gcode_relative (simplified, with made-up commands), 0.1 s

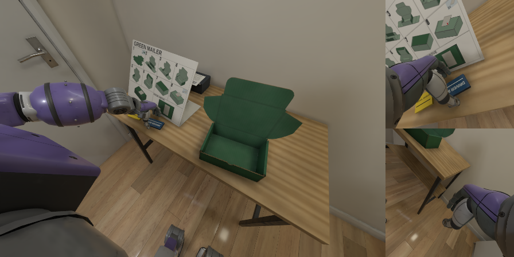R 104 -448 851, 0 0 -100, 98 18 0, 31, tips 15 24 124, 20 70 126, 4 69 125, -12 70 122. L 453 383 834, 0 0 -100, -100 -5 0, 71, tips 15 -4 124, 21 -90 125, 4 -90 125, -12 -90 121. Base. Head 25 52. Camera 155 32 1305, 56 26 -79, 42 -91 0

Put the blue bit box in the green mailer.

T1 G91 G1 X0.0 Y0.0 Z0.0 A0.0 B0.0 C0.0 S31.4
T2 G91 G1 X0.0 Y0.0 Z-5.1 A0.0 B0.0 C0.0 S71.0
